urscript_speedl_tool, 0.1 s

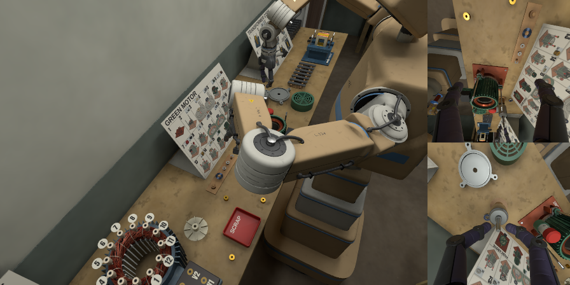R 175 682 925, 0 100 0, 27 0 -96, 25, tips 0 -22 146, 0 20 146. L 57 661 559, 11 94 32, -95 0 33, 126, tips 0 75 146, 0 -74 147. Base. Camera 862, -7 76 65, 100 9 0

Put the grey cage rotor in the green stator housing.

speedl(in_tool([0.000, 0.000, 0.000, 0.00, 0.00, 0.00]), a=5) # right
rq_move(195) # right
set_thumb([0.000, 0.000, 0.000]) # right
set_index([0.000, 0.000, 0.000]) # right
speedl(in_tool([0.000, 0.000, 0.000, 0.00, 0.00, 0.00]), a=5) # left
rq_move(0) # left
set_thumb([0.000, 0.000, 0.000]) # left
set_index([0.000, 0.000, 0.000]) # left
set_base([0.000, 0.000, 0.00])
